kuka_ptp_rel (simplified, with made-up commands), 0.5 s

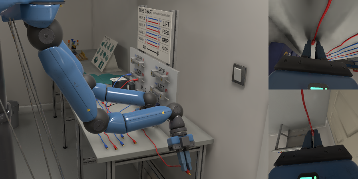R joints 1 20 76 -35 -95 85, 562 -353 74, 0 -57 -82, 100 1 0, 11. L joints -17 29 53 -34 -91 106, 584 192 22, 3 58 -82, -100 6 0, 19. Torso joints 740. Base. Camera -2 -1279 734, 33 89 -31, 94 -34 2

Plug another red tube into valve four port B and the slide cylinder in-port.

R: PTP_REL {A1 -0.01, A2 0.08, A3 -0.16, A4 0.00, A5 0.03, A6 0.03}
R: GRIP(0.5)
L: PTP_REL {A1 0.05, A2 0.10, A3 -0.96, A4 0.02, A5 1.07, A6 0.17}
L: GRIP(0.0)
